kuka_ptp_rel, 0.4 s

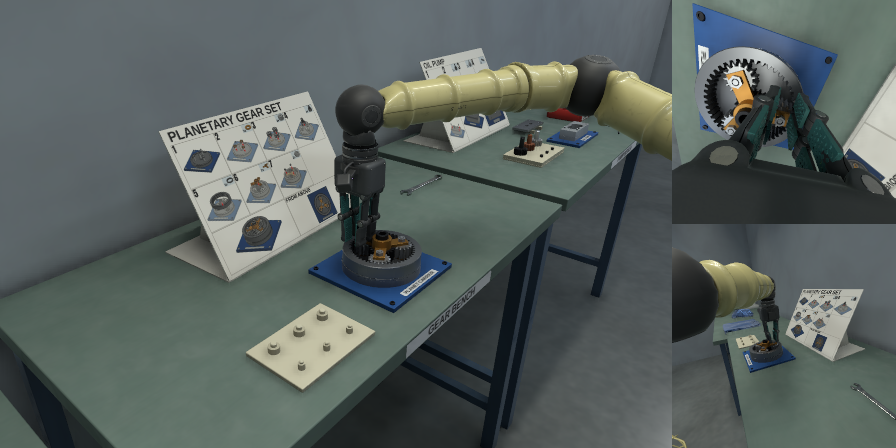R joints 103 36 81 96 101 88 -26, 778 -100 80, 0 0 -100, 100 -8 0, 21. Torso joints 537. Base. Camera 292 634 530, 53 -72 -44, -81 -59 0

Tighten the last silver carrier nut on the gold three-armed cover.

PTP_REL {A1 1.35, A2 -0.54, A3 -2.10, A4 -1.63, A5 1.31, A6 -1.06, A7 28.11}
GRIP(0.0)
